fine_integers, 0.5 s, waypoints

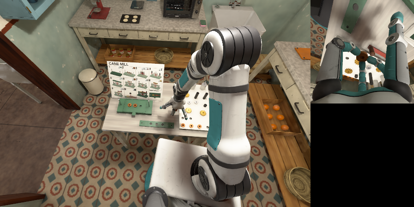R 450 150 101, 0 -1 -100, 97 -26 0, 25, tips 0 -21 132, 96 -31 143, 12 16 132, -12 16 132, -92 -30 144. Base. Camera 8 202 926, 49 10 -87, 20 -98 0
45003,14961,10089,24859,19065,-51,2470,0,-2069,13159,9563,-3100,14290,1166,1642,13176,-1188,1635,13162,-9206,-2956,14423,0,0,0

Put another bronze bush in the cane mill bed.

46312,23404,13089,19723,24368,-41,993,0,-1492,12840,10003,-3246,13999,928,1282,12854,-914,1174,12857,-8875,-2863,14508,52,-64,0
